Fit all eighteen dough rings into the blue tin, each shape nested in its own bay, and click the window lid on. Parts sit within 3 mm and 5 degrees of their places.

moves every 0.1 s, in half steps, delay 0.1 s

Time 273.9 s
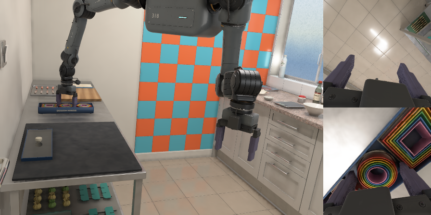C515 R372625667498600498405499530094e399485651 L561588454499600500421499561094e571550541

hold
hold
hold
R500500500500500500497
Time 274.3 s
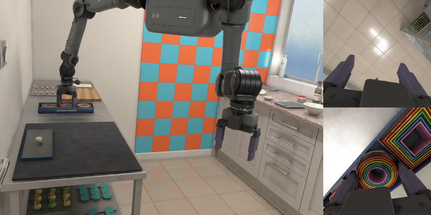C515 R372625667498600498405499530091e399485651 L561588454499600500421499561094e571550541

hold
hold
R500500500500500500496
R500500500500500500509
hold
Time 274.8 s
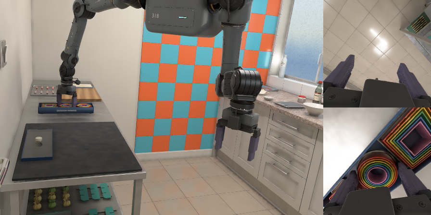C515 R372625668498600498405499530087e399485651 L561588454499600500421499561094e571550541

hold
hold
R500500500500500500497
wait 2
R500500500500500500509
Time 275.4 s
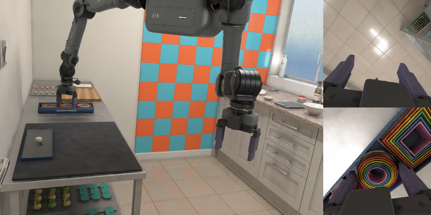C515 R372625667498600498405499530090e399485651 L561588454499600500421499561094e571550541

hold
hold
R500490500
R500478500
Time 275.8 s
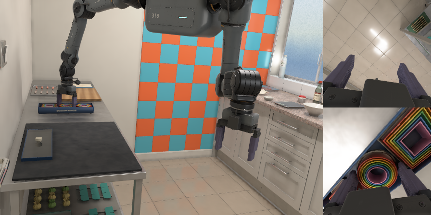C515 R372625667498600498405499530089e399485651 L561588454499600500421499561094e571550541

R500464500500500500497
R501458494500502500500
R506464471500506500500
R512474445500512500500
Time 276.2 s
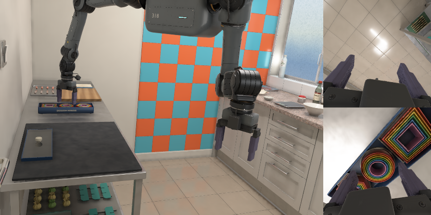C515 R372617666498600499405498531086e399478653 L561588454499600500421499561094e571550541

R517484422500516500497
R520492410500518498500
R521496404500520498497
R521496404498522500500
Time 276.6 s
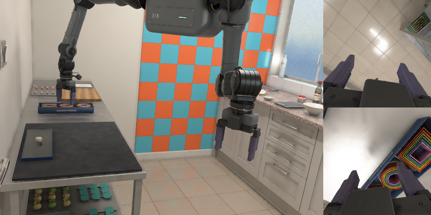C515 R376613649498600499410498543080e399472654 L561588454499600500421499561094e572550541

R521498404498522500497
R521500404500520500500
R521500402500520500497
R521500404500522498500
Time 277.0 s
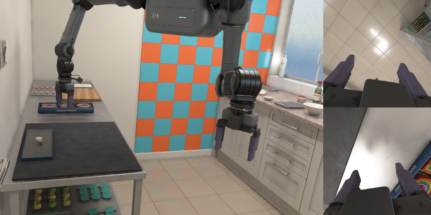C515 R381613627497600499418498557074e398473652 L561588454499600500421499561094e572550541

R519500404500522498497
R519500404500520500500
R519502404500520500497e485534466
R519502404500520500500
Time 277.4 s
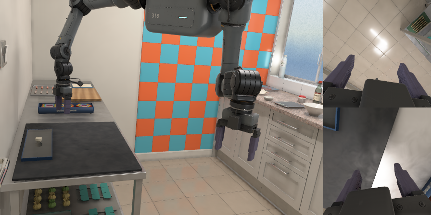C515 R385613606498600500429499570068e396480648 L561588454499600500421499561094e572550541

R519500402498520500497
R522502407500522498500
R521502406500522500497
R519504402500520500500
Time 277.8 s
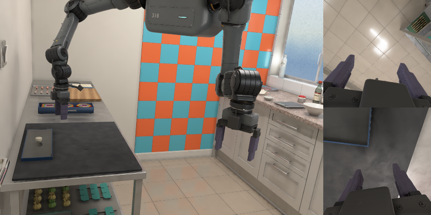C515 R390613585498600500441499581062e393489638 L561588454499600500421499561094e572550541

R519504402500520500497
R520504400500520500500
R521502406500520500497
R519504414500518500500e498534432
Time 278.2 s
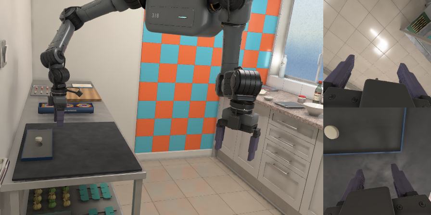C515 R395614563498600500455499589056e391500625 L561588454499600500421499561094e572550541

R514502427500516500497
R511502441500512500500
R511502461500508500497
R506500475500506500500
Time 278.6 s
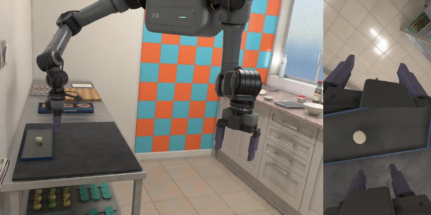C515 R398615548498600500465499594050e392506612 L561588454499600500421499561094e572550541

R503500488500504500497
R501500496
R500500500500500500497
hold
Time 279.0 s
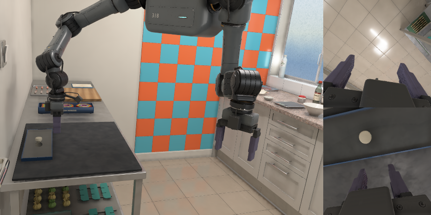C515 R399615546498600500467499594044e392508609 L561588454499600500421499561094e571550541

hold
Re492486492
Re485474484
Re483472482
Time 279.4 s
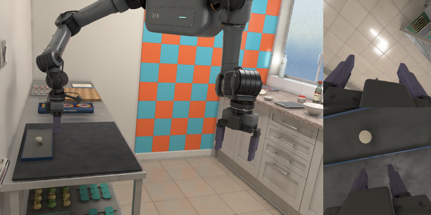C515 R399615546498600500467499594044e391506608 L561588454499600500421499561094e571550541

Re486472481
Re486472479
Re487472477
Re489472477
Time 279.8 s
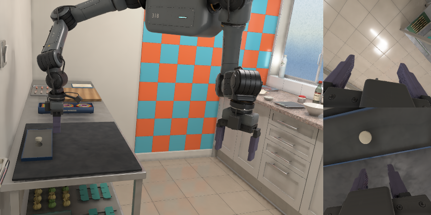C515 R398615546498600500467499594044e388500604 L561588454499600500421499561094e572550541

Re491472476
hold
hold
hold
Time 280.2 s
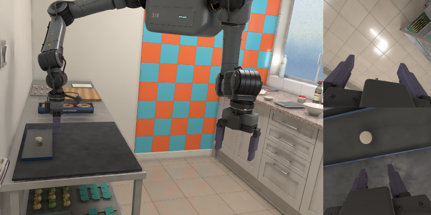C515 R398615545498600500467499594044e386495599 L561587453499600500421499561094e571550541

R494502499
R487502495
R480504489
R475506484e500498484
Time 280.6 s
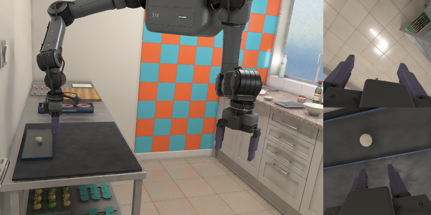C515 R397615545498600500467499594044e386495599 L561588454499600500421499561094e571550542

R471506483e500498480
R469504483500498500500
R469504483
R469506481
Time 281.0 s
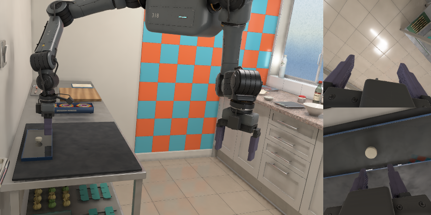C515 R390616541498600500466499594044e387495595 L561588454499600500421499561094e571550541

R469506483
R472506486
R482506490
R489506494
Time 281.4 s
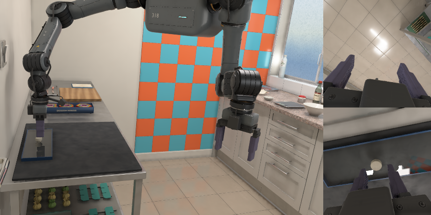C515 R384618538498600500466499594044e387497591 L561588454499600500421499561094e571550542

R495504497
hold
hold
R500500502500500498500
R500504502
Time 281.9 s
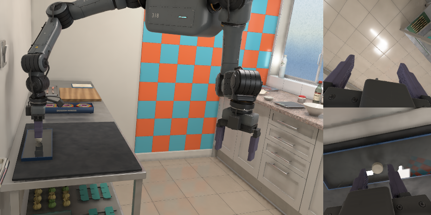C515 R383618537498600500466499594044e388497590 L561588454499600500421499561094e571550542

R498510500
R500512500
R500510500
R500510500
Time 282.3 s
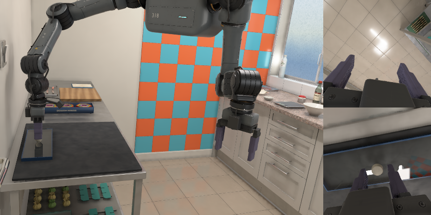C515 R383620537499600500466499594044e388498589 L561588454499600500421499561094e571550542

R500512500
R502512500
R500510500
R498510500
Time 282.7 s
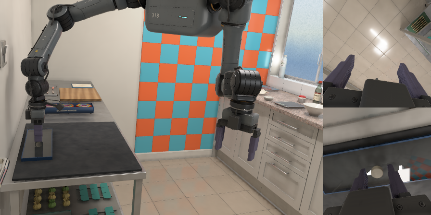C515 R383623537499600500466499594044e389500588 L561588454499600500421499561094e571550542

R500508500
hold
R500502500
hold
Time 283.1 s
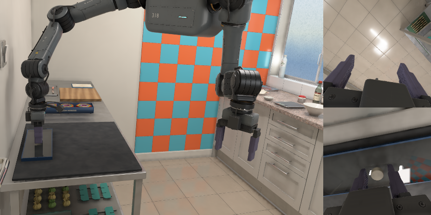C515 R383624537499600500466499594044e390501588 L561588454499600500421499561094e571550542

hold
R500500500500500500460
R500500502500500500460
R500500500500500500460
R500500500
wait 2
R500500500500500500460
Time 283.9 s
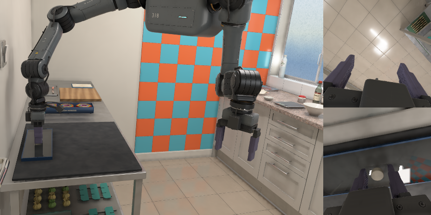C515 R383624537499600500466499594043e390501588 L561588454499600500421499561094e571550542

R500500500500500500472
hold
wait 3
R500492500
R500480502
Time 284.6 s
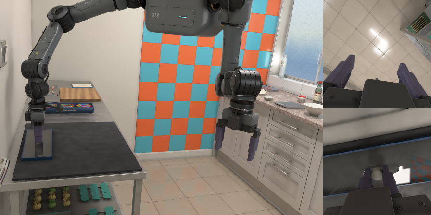C515 R383624537499600500466499594025e390501588 L561588454499600500421499561094e571550542

R498468500e488476510
R500460502500498500500e485470513
R509462523500492500500e485470532
R518470547500486500500
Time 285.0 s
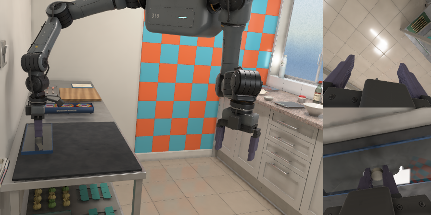C515 R383617538499600500465500594025e387497590 L561587453499600500421499561094e571550541

R521478564500482500500
R521482570500480500500
R521486574500480500500
R520490576500478500500
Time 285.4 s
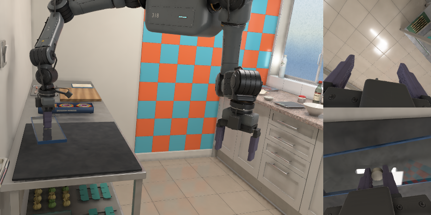C515 R388612552499600500452499588025e385491603 L561588454499600500421499561094e571550542

R520490576500476500500e499476559
R518490576500476500500
R516490575500478498500
R513492579502478498500
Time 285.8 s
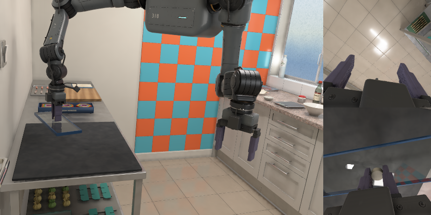C515 R392610569499600500437499578025e385486618 L561588454499600500421499561094e571550541

R510492576500476500500
R510492576500476500500
R508494577500476500500
R504494577500474500500
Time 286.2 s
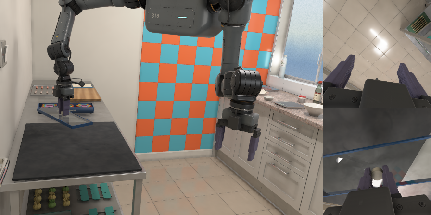C515 R394608586499600500424499565025e388482632 L561588454499600500421499561094e571550541

R501496578500474500500
R499496578500476500500
R497496577500474500500
R494496576500474500500
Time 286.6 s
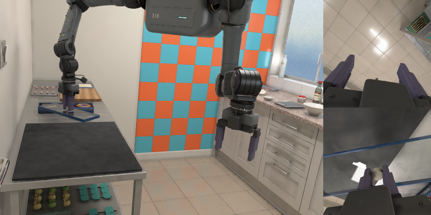C515 R394607603499600500412499548025e393477645 L561588454499600500421499561094e571550541

R491496578500474500500
R489496579500474500500
R485496579500474502500
R483498576500472502500
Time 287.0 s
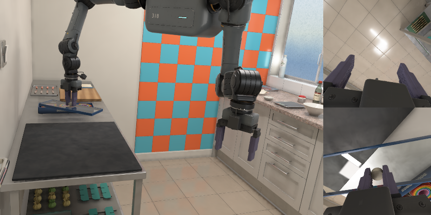C515 R392607621499600499404500529025e399471655 L561588454499600500421499561094e571550541

R482498574502472500500
R480498573502474500500
R474500574500474500500
R474500574500472500500
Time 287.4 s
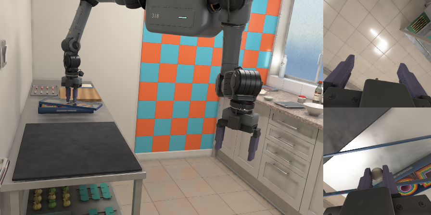C515 R388606637499600499400499508025e404467660 L561587454499600500421499561094e571550541

R470500571500472500500
R469502569500474502500
R465504568502474502500
R465504566502474500500
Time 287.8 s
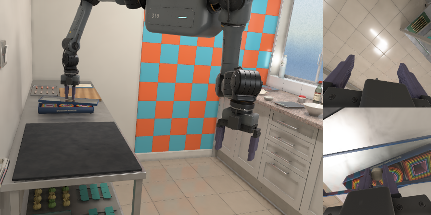C515 R381607653499600499401499487025e405466661 L561588454499600500421499561094e572550541

R465506558500478500500
R469510548500482500500
R478514536500486500500
R483516523500490502500
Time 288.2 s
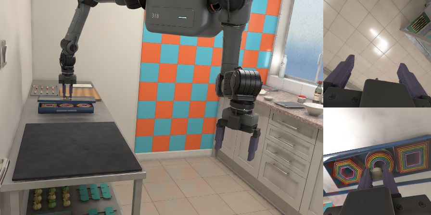C515 R374609665499600499404499471025e403468658 L561588454499600500421499561094e572550541

R491516512
R497518503502498500500
R500518500
R500516500500500500500
